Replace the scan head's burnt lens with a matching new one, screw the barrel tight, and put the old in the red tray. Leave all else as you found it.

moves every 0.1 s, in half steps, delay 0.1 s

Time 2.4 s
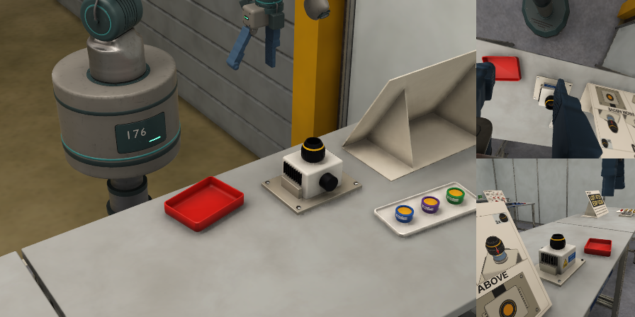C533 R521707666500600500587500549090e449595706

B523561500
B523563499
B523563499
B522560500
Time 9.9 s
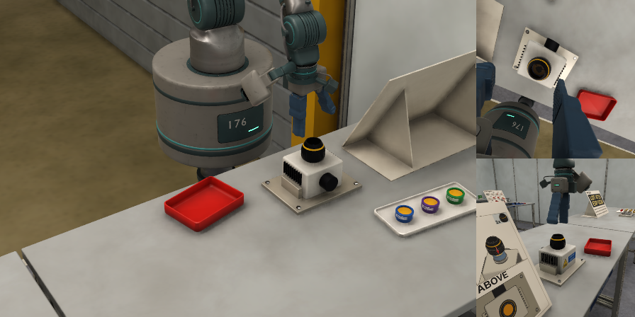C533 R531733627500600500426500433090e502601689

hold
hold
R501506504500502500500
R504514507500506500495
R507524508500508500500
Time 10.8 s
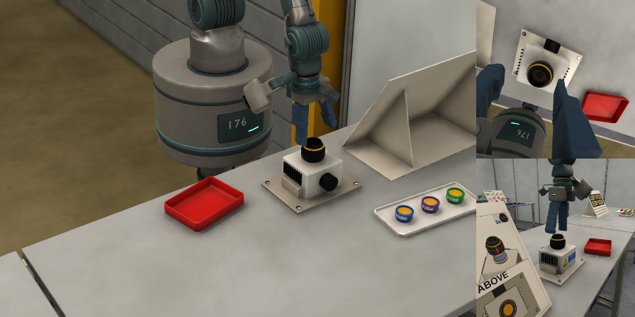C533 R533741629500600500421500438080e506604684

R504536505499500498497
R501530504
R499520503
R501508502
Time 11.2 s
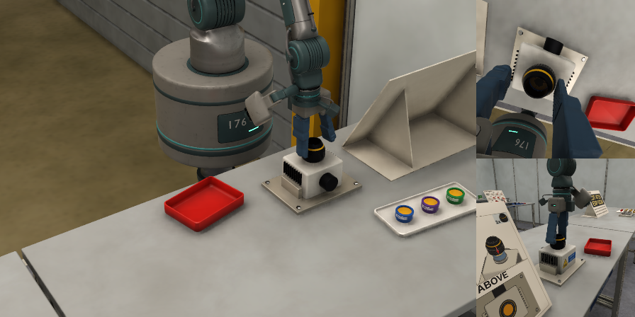C533 R534749629500600500421500439072e508608680

hold
hold
R499498503
R499498503500500500493
R501500502
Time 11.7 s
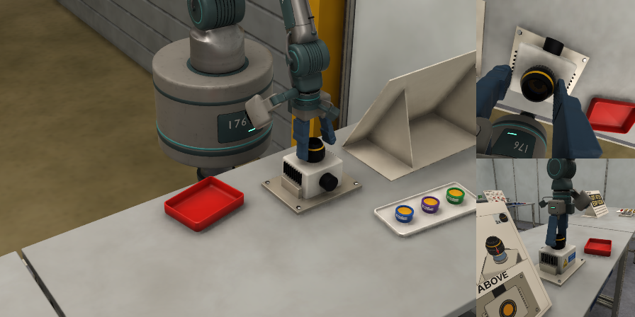C533 R534750629500600500421500439072e509608679

R501500504500500500486
R502500506
R502500506
hold
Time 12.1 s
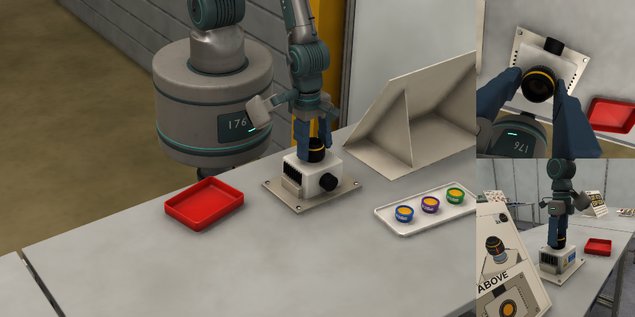C533 R535750630500600500421500439058e509608679

hold
R502500506500500500460
R502500506500500500460
R502500506500500500490
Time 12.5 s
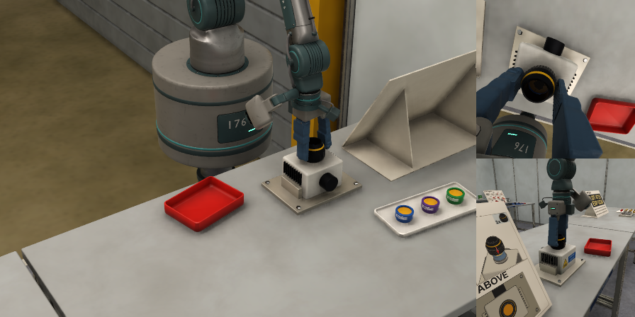C533 R535750630500600500421500439055e509608679

R501500504500500500490
R501500504500500500490
hold
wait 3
R503500503500492500500
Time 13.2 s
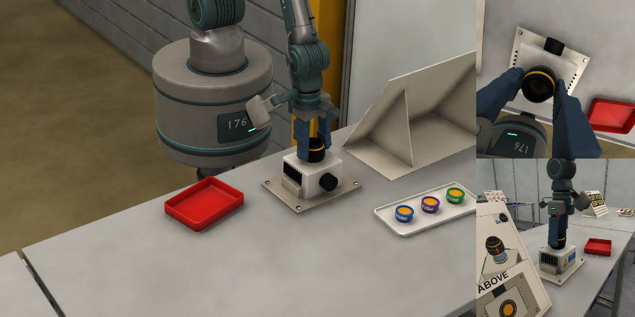C533 R535750630500600500421500439054e509608679

R504500501500484500500
R506498500500474500500
R506498500500466500500
R508498499500464500500
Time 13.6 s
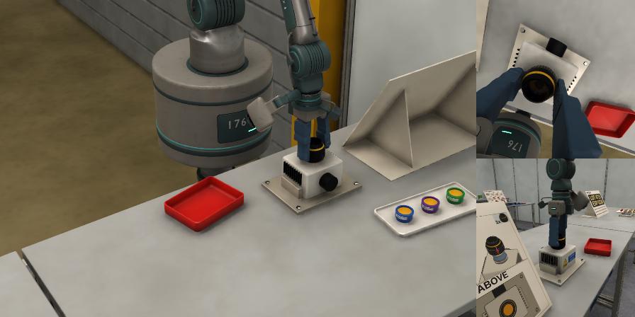C533 R535750629500600500428500431054e509609679

R508498499500462500500
R508498499500462500500
R508498499500464500500
R508498499500464500500
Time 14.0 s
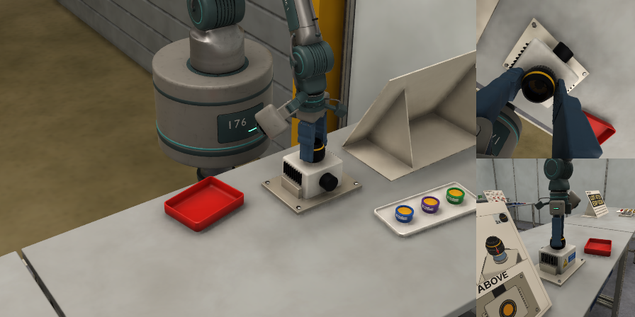C533 R537750628500600500453500412054e510609678

R509498501500464500500
R509498501500464500500
R509498501500464500500
R510498503500464500500
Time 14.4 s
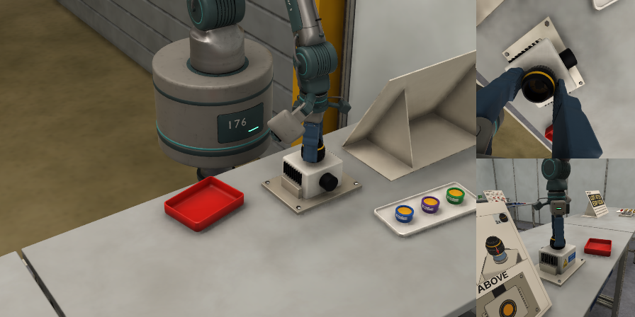C533 R538750627500600500475500403054e511610678

R510498503500464500500
R510498503500464500500
R510498505500464500500
R510498505500464500500
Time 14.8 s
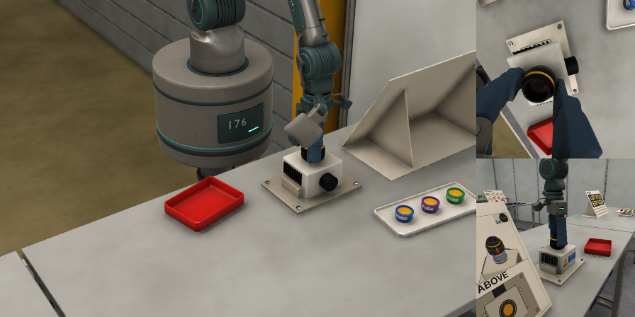C533 R540750627500600500506500400054e512610678

R510498505500464500500
R511498507500464500500
R511498507500464500500
R509498508499464498500
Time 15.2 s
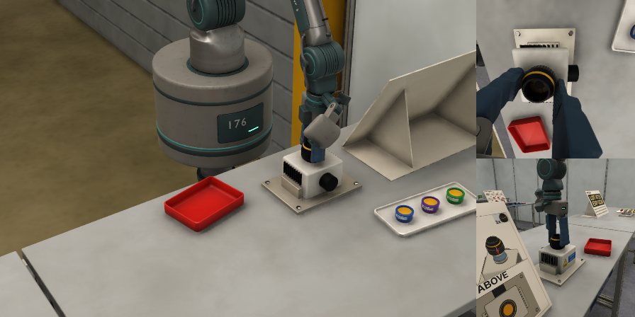C533 R542750627499600500530500405054e513610678

R510498509499464498500
R510498509500464500500
R510498509500464500500
R508498512500464500500
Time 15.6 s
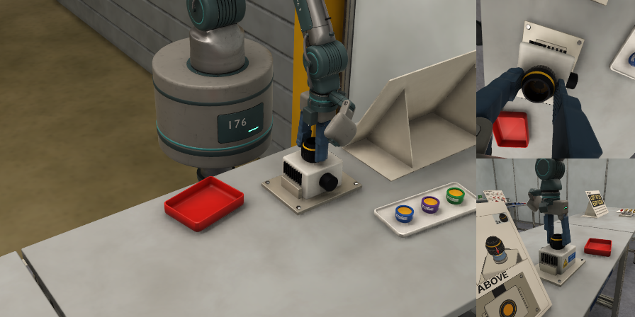C533 R544750628499600500558500419054e514611678

R508498512502466499500
R508498512502466499500
R506498513502464499500
R507498514502464499500
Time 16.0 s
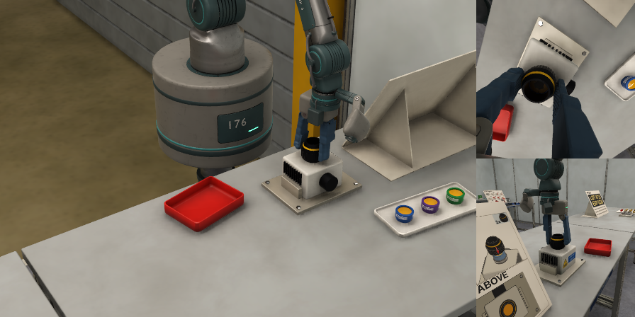C533 R545750629500600500576500435054e515610679

R507498514500466500500
R505498515500466500500
R505496515502464499500
R505496515502464499500
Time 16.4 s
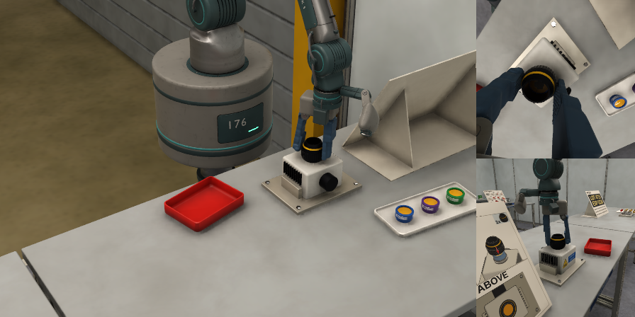C533 R546750630500600499591500458054e515610680

R503496516502466499500
R503496516502466499500
R503496516502466499500
R501496516502464499500
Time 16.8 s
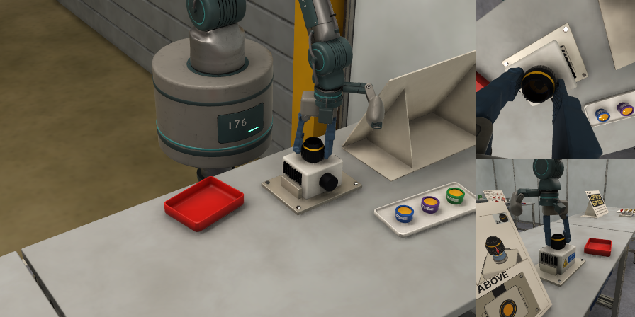C533 R547750632500600500599500484054e515610681

R501496516500464500500
R500496517500466500500
R500496517502466499500
R499496515503466501500
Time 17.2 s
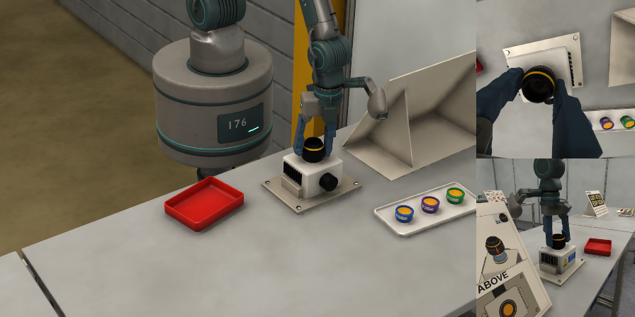C533 R547750634500600499599500512054e515609682

R497496516503466501500
R498496513502472499500
R498496511500480500500
hold
